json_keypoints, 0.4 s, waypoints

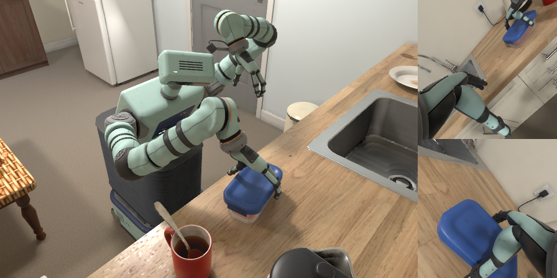R 736 -189 55, 0 0 -100, 98 19 0, 81, tips 12 -25 95, 18 101 96, 4 104 96. L 503 66 134, 0 0 -100, -100 0 0, 81, tips 13 10 103, 18 -89 104, 3 -90 105. Camera 1048 -659 616, -56 57 -60, 71 70 0
{"right": {"points": [735.7, -188.1, 175.2, 686.7, -198.2, 55.1, 785.4, -178.9, 55.3], "thumb": [12.4, -25.1, 94.7], "index": [17.7, 101.3, 95.7], "middle": [3.5, 104.1, 96.0]}, "left": {"points": [502.9, 65.9, 254.0, 452.6, 65.7, 134.0, 553.2, 65.7, 134.0], "thumb": [12.7, 10.3, 103.3], "index": [17.8, -89.0, 104.3], "middle": [3.4, -89.5, 105.3]}}

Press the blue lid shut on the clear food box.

{"right": {"points": [750.8, -184.3, 175.2, 701.9, -194.5, 55.0, 800.7, -175.3, 55.4], "thumb": [13.1, -25.5, 93.9], "index": [17.7, 103.3, 95.7], "middle": [3.5, 104.0, 96.1]}, "left": {"points": [503.3, 66.1, 253.9, 452.9, 65.9, 133.9, 553.5, 65.9, 133.8]}}
